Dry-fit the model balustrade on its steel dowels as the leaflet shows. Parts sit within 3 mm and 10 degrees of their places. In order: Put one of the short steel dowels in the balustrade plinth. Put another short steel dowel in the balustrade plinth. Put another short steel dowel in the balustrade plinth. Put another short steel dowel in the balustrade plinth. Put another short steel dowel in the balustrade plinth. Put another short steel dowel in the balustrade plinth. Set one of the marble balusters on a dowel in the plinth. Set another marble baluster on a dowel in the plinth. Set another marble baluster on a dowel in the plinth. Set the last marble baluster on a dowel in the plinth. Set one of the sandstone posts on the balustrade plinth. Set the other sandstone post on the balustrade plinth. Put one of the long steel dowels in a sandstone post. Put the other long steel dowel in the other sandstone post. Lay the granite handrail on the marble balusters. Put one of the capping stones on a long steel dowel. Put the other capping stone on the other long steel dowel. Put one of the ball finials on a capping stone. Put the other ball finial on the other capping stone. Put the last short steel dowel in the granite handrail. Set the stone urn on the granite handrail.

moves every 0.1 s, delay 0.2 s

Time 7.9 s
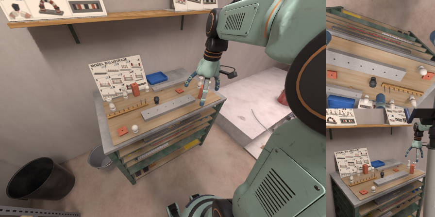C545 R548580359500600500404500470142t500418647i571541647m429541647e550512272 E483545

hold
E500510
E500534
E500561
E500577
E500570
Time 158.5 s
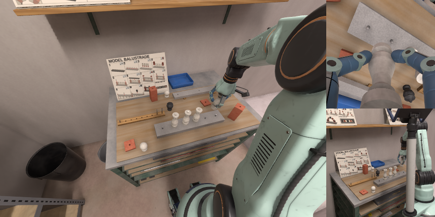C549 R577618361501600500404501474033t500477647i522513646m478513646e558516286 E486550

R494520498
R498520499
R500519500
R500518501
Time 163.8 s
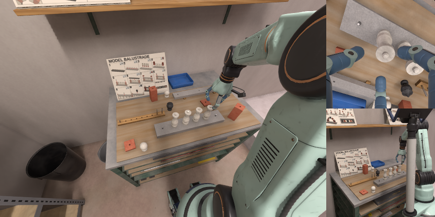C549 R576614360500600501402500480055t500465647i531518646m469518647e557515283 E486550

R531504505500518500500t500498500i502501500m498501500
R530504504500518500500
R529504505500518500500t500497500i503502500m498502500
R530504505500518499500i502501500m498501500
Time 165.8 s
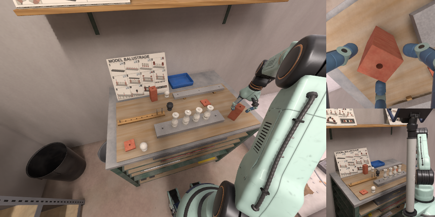C549 R622637368500600500427500569073t500455647i538522646m461522647e581532305 E486550

R500511499
R500505499
hold
hold
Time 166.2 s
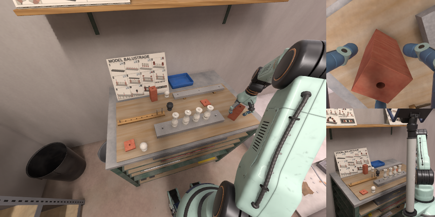C549 R622644368500600500427500569073t500455647i538522646m461522647e582534307 E486550

R500500500t500505500i496498500m504498500
hold
Rt500505500i496498500m504498500
Rt500506500i496498500m504497500
Rt500506500i496498500m504497500
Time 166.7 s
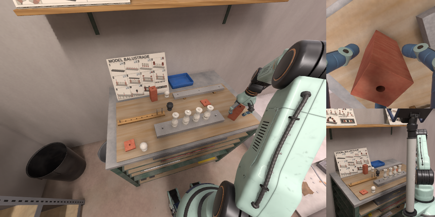C549 R622644368500600500427500569067t500458647i536521646m464521647e582534307 E486550

Rt500506500i496498500m504497500
Rt500506500i496498500m505498500
Rt500506500i501500500m505498500
Rt500506500i501500500m505498500
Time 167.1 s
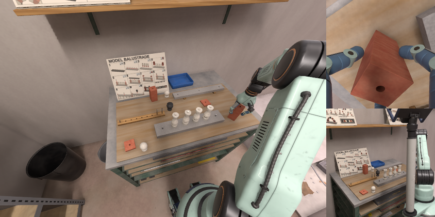C549 R622644368500600500427500569057t500465647i532519646m468518647e582534307 E486550

Rt500502499i497498499m502499499
Rt500505498i491495498m506496498
Rt500508497i488493497m510494496
Rt500509497i489494497m511494496
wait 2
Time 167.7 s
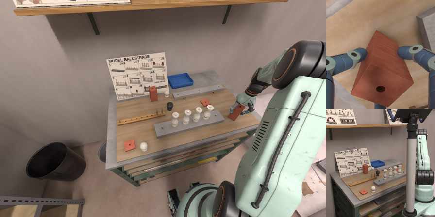C549 R622644368500600500427500569049t500470646i531517646m472515646e582534307 E486550

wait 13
Ri489496497m510495497
hold
hold
R500498501t500512496i484493495m515492495
R500495501t500515494i481491493m518491493
R500493501i480491493m519491493
R499491500i480491493
R499491499t500509497i479491493m520492492
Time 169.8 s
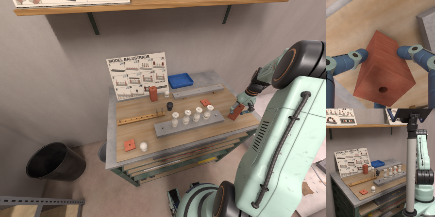C549 R622643368500600500427500569045t500475645i531516646m472513646e581534307 E486550

R500493499t500508497m521493492
R500494499i479492492
hold
hold
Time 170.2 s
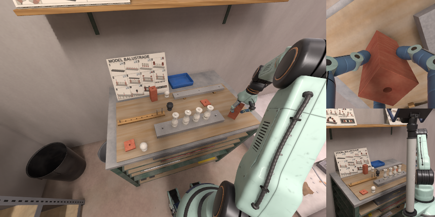C549 R622640368500600500427500569044t500475645i530516646m472513646e581533306 E486550

Rm521494492
Ri479493492
R500497500500499500500m522495492
R500495500500498501500i478493492
R499493500500495501500
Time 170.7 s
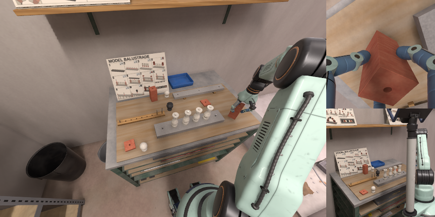C549 R622640368500600500427500568044t500475645i530516646m472514646e581533306 E486550

R498491499501493501500
R498489499501491501500
R498487499500490502500m523495492
R498488500500490502500t500507498
